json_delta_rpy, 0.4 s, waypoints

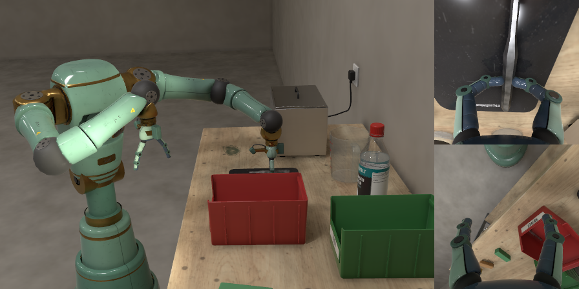R 357 -13 1094, 0 0 -100, 0 100 0, 83, tips 0 -50 96, 0 49 97. L 391 391 924, 0 0 -100, -70 71 0, 8, tips 0 11 84, 0 -8 85. Camera 1273 -592 1562, -70 61 -38, 67 74 -5

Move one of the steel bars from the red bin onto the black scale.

{"right": {"position": {"x": -0.5, "y": -0.2, "z": 0.2}}, "left": {"position": {"x": 0.2, "y": 0.5, "z": -7.3}, "grip": 0.00, "thumb": {"thumb_x": 0.0, "thumb_y": -6.6, "thumb_z": -4.0}, "index": {"index_x": 0.0, "index_y": 10.1, "index_z": -7.0}}}
